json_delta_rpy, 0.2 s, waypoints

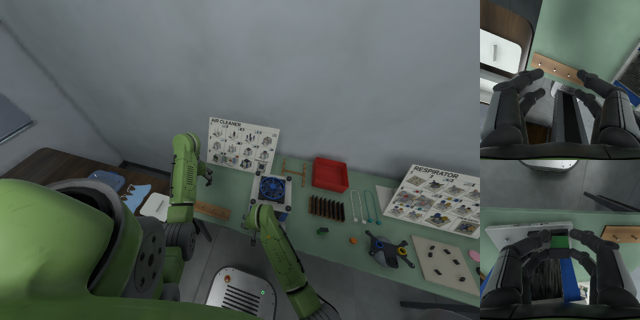R 355 36 92, 17 10 -98, -10 99 9, 29, tips 18 -22 147, 18 22 147, -18 22 147, -18 -25 147. L 437 323 210, 0 0 -100, 37 -93 0, 51, tips 18 33 147, 18 -33 147, -18 -33 147, -18 33 146. Base. Head 17 52. Camera 105 23 887, 59 18 -79, 30 -96 0

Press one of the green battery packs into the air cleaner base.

{"right": {"position": {"x": -0.1, "y": -0.1, "z": 0.2}, "thumb": {"thumb_x": 0.0, "thumb_y": 0.2, "thumb_z": -0.2}, "index": {"index_x": 0.0, "index_y": -0.4, "index_z": 0.5}, "middle": {"middle_x": 0.0, "middle_y": -16.5, "middle_z": -5.8}, "ring": {"ring_x": 0.0, "ring_y": 19.8, "ring_z": -7.4}}, "left": {"position": {"x": -0.2, "y": 0.0, "z": 0.0}, "thumb": {"thumb_x": 0.0, "thumb_y": -0.2, "thumb_z": 0.1}, "index": {"index_x": 0.0, "index_y": 0.1, "index_z": 0.1}, "middle": {"middle_x": 0.0, "middle_y": -0.5, "middle_z": 0.1}, "ring": {"ring_x": 0.0, "ring_y": 0.4, "ring_z": 0.1}}}
